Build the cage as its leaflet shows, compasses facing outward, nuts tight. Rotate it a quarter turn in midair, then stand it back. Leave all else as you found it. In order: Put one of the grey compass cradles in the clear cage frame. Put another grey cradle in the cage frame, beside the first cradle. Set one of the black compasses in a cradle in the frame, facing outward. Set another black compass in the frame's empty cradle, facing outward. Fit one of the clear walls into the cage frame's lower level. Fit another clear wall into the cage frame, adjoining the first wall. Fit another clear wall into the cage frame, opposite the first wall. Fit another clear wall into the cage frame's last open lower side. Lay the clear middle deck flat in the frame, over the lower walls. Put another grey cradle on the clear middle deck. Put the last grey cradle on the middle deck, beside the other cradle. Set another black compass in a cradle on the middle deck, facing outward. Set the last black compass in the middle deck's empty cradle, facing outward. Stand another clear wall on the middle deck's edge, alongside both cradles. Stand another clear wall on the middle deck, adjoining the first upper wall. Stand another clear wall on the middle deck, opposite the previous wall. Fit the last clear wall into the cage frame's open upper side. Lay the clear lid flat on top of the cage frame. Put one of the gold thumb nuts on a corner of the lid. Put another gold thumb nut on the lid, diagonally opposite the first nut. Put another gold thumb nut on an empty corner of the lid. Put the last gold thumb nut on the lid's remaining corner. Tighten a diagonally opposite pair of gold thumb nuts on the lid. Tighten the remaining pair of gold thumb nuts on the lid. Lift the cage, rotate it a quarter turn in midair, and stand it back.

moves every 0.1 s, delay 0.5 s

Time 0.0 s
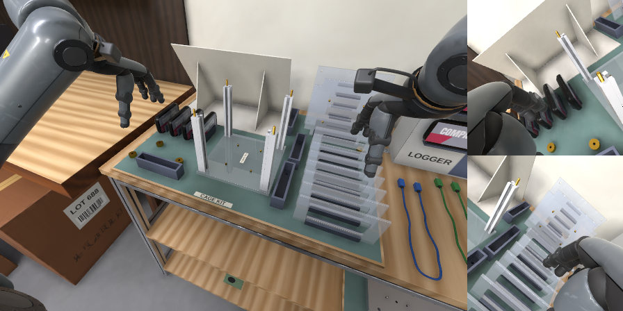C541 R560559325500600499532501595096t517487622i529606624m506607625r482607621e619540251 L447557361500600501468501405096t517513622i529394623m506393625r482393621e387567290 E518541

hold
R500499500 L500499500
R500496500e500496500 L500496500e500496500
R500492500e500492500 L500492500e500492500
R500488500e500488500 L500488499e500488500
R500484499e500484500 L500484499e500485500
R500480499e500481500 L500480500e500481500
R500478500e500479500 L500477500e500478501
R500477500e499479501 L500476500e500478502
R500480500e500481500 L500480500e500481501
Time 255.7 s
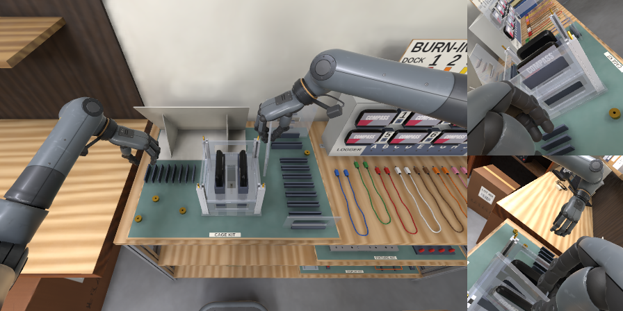C551 R524607352497600498400497499001t517538623i524556624m506554624r487551621e606545291 L425637358500600500402500482033t517478624i526429624m506429624r485429621e396595269 E499552

hold
hold
R500503500500498500500t503518493m500495498
R501507500500496501500
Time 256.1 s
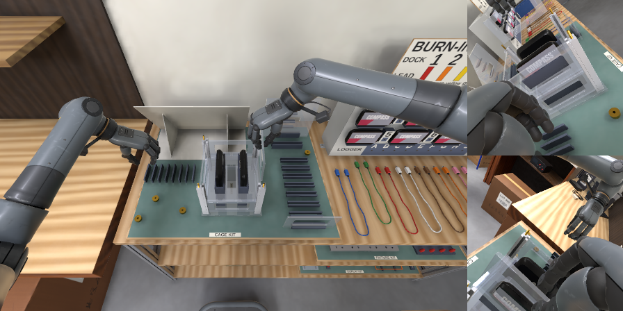C551 R522617354497600497401497489001t517538623i524556624m506554624r487551621e602550295 L426637358500600500402500482033t517478624i526429624m506429624r485429621e397595269 E499552

R501506500
hold
hold
hold
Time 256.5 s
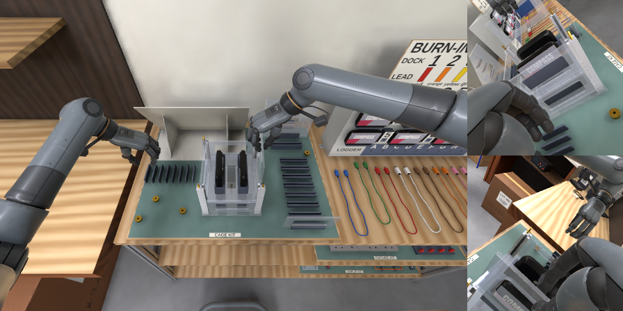C551 R521618354497600498401497489001t517538623i524556624m506554624r487551621e602551295 L426638358500600500402500482033t517478624i526429624m506429624r485429621e397595269 E499552

R500502500499499500500
R500504500
R500506500500499500500
R500506500
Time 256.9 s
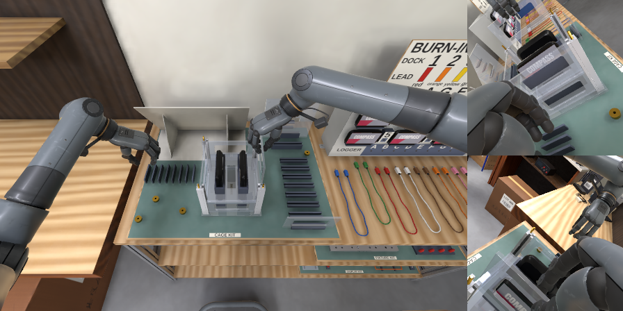C551 R522620354497600498401496485001t518538623i524556624m506554625r487551621e601553295 L425638358500600500402500482033t517478624i526429624m506429624r485429621e396595269 E499552

R500504500
hold
hold
hold
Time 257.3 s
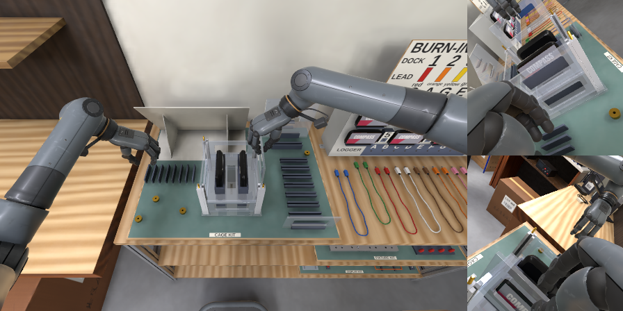C551 R522622354497600497401496484001t518538623i524556624m506554625r487551621e600554296 L425638358500600500402500482033t517478624i526429624m506429624r485429621e397595269 E499552

R500510500
R500522500
R500531499
R500532500e494513502
R500529499e494512502
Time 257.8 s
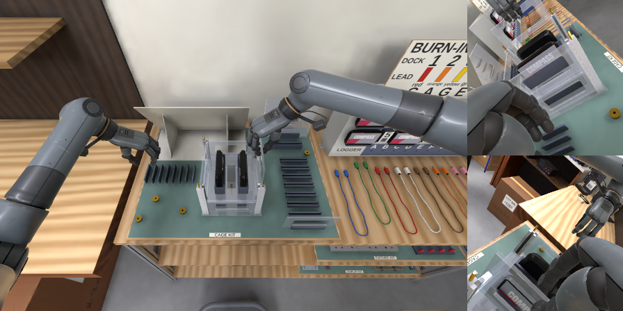C551 R522623354497600497401496484001t518538623i524556624m506554625r487551620e600554296 L425638358500600500402500482033t517478624i526429624m506429624r485429621e397595269 E499552

R500522500e495509502
R500515499
R501511499
hold
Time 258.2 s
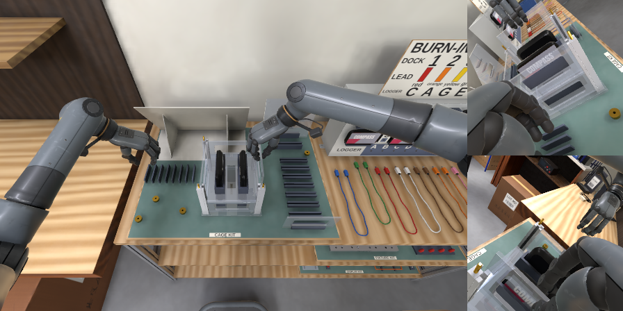C551 R522631354497600497401496484001t518538623i524556624m506554625r487551620e599559296 L425638358500600500402500482033t517478624i526429624m506429624r485429621e397595269 E499552

R500501500
hold
hold
R500501500t501509497i500495498m500498499r500499499
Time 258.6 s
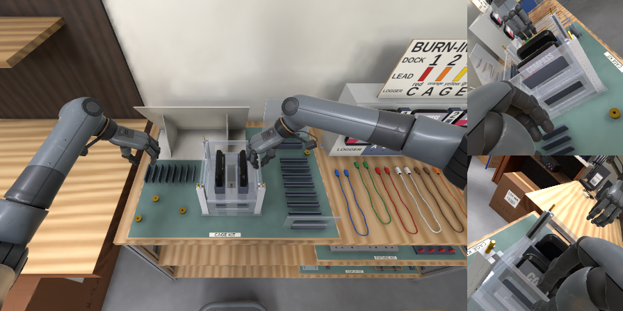C551 R522641353497600497401496484001t518538623i524556624m506554625r487551620e596562297 L426637358500600500402500482033t517478624i526429624m506429624r485429621e396595269 E499552

Rt499500500i500499500m500499500r500499500
Rt500499500i500501500m500501500r500501500
Rt500499500i500502500m500502500r500502500
Rt500499500i500502500m500503500r500503500
Rt500498500i500503500m500503500r500503500
Rt500494500i501506500m500508500r499509500
Ri500504500r499509500
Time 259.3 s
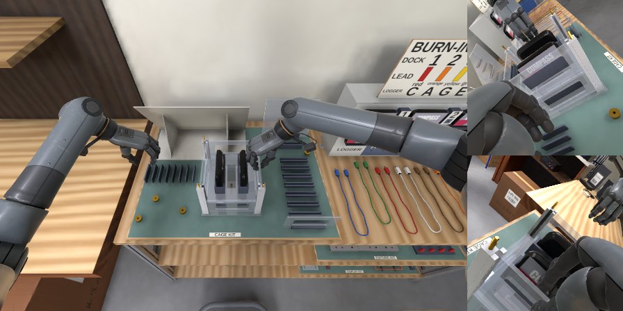C551 R522643354497600497401496484003t517536623i524557625m506554625r487551621e596563297 L425637358500600500402500482033t517478624i526429624m506429624r485429621e397595269 E499552

Rr499508500
Ri500501500
Rt499499500
hold
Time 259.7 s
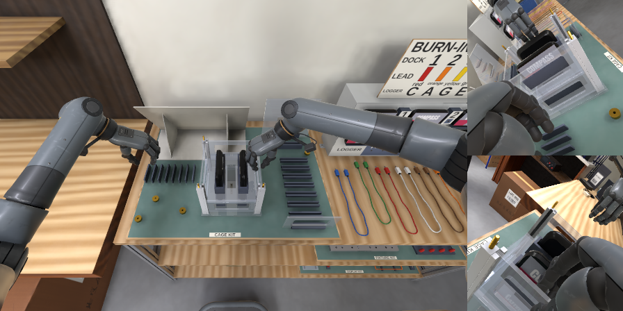C551 R522643353497600497401496484008t517534623i525560625m506558625r487555620e596563297 L425637358500600500402500482033t517478624i526429624m506429624r485429621e396595269 E499552

hold
hold
hold
hold
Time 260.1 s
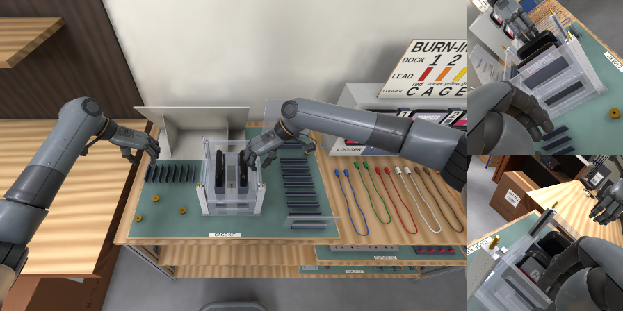C551 R522643354497600497401496484017t517530623i525564625m506564625r486564620e596563297 L426637358500600500402500482033t517478624i526429624m506429624r485429621e396595269 E499552

Re498492504
R499499500e496481508
Re494475510
R500500500e492476510
Re490476510
R500500499e488477510
Re486476510
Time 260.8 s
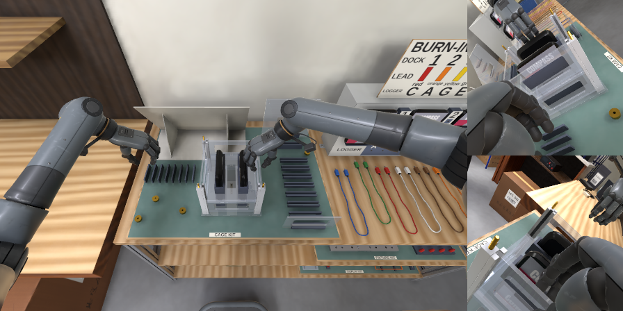C551 R522643354497600497401496484018t517529623i525564625m506564625r486564620e596562298 L425637358500600500402500482033t517478624i526429624m506429624r485429621e396595269 E499552

Re486479509
hold
hold
hold
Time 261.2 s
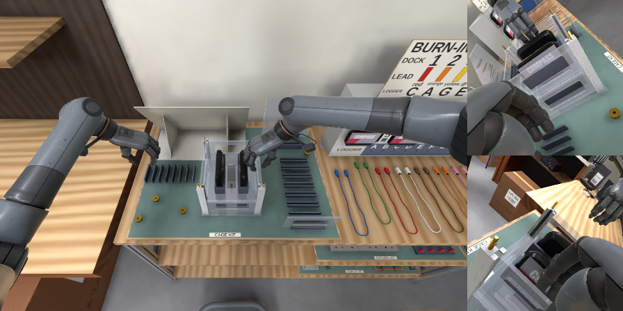C551 R522643354497600497401496484018t517529623i525564625m506564625r486564620e593552302 L426637358500600500402500482033t517478624i526429624m506429624r485429621e397595269 E499552

R500498500
R500490500
R501480499500499500500e508493496
R505474496500495500500
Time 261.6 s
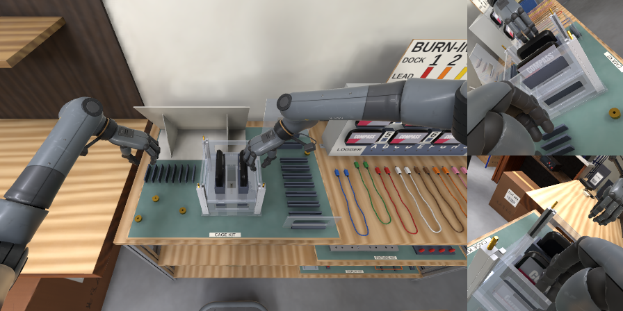C551 R522643354496600497401496484018t517529623i525564625m506564625r486564620e588543305 L426637358500600500402500482033t517478624i526429624m506429624r485429621e397595269 E499552

R511475491500489500500
R520488486500482500500
R527503482500477500500
R530513480500474500500e505508497
